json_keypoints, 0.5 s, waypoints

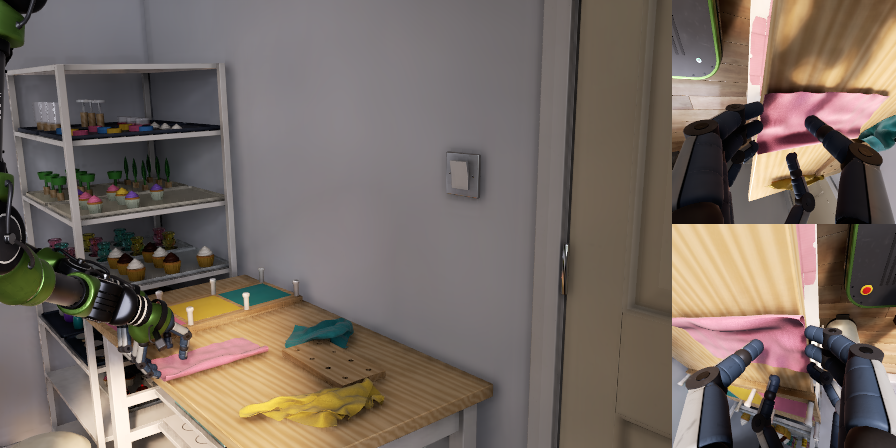R 357 -52 818, 35 25 -91, -94 14 -32, 45, tips 0 -32 145, 12 31 147, -12 31 147. L 359 22 817, 35 -25 -90, 94 14 32, 45, tips 0 32 145, 12 -30 146, -12 -31 147. Base. Camera -134 -1303 1383, 59 78 -21, 80 -60 -3
{"right": {"points": [315.4, -81.7, 926.5, 387.4, -56.8, 828.3, 326.4, -47.6, 807.5], "thumb": [0.0, -31.6, 145.5], "index": [11.5, 30.6, 146.7], "middle": [-11.5, 30.6, 146.6]}, "left": {"points": [317.3, 52.0, 925.0, 389.7, 26.9, 827.1, 328.5, 18.0, 805.9], "thumb": [0.0, 31.9, 145.5], "index": [11.5, -30.4, 146.3], "middle": [-11.5, -30.7, 147.0]}, "base": [0.0, 0.0, 0.000]}

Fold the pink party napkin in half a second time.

{"right": {"points": [315.9, -80.8, 912.0, 387.9, -56.2, 813.6, 326.3, -47.0, 792.7], "middle": [-11.5, 30.9, 146.6]}, "left": {"points": [318.1, 51.9, 910.1, 390.4, 26.2, 812.2, 328.7, 17.4, 791.0], "thumb": [0.0, 32.6, 145.5], "index": [11.5, -30.7, 146.3], "middle": [-11.5, -31.0, 147.0]}, "base": [-0.1, 0.0, 0.000]}
